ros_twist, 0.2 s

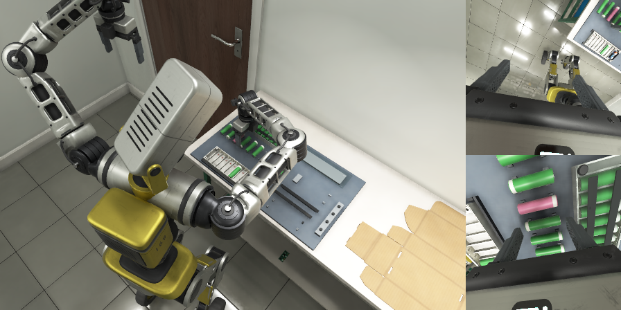R 516 -69 46, -1 0 -100, 96 -28 -1, 76. L 343 283 448, 0 0 -100, 0 -100 0, 110. Base. Camera -281 -384 1076, 54 25 -80, 44 -90 2

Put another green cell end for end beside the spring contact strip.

right_twist: {linear: {x: -0.003, y: 0.000, z: -0.004}, angular: {x: 0.00, y: 0.00, z: 0.00}}
right_gripper: {position: 0.076}
left_twist: {linear: {x: 0.000, y: 0.000, z: 0.000}, angular: {x: 0.00, y: 0.00, z: 0.00}}
left_gripper: {position: 0.110}
cmd_vel: {linear: {x: 0.000, y: 0.000}, angular: {z: 0.00}}
